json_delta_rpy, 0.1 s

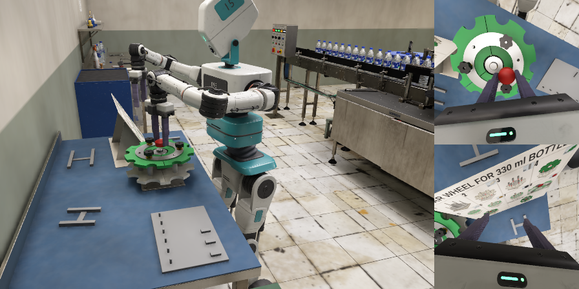R 360 -380 258, 0 -1 -100, -64 -77 0, 98. L 425 44 198, 0 1 -100, -29 96 1, 46. Base. Camera 897 1263 699, -48 -79 -37, -86 52 1

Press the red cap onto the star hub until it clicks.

{"left": {"position": {"x": -2.7, "y": -11.8, "z": -7.4}, "grip": 0.28}}
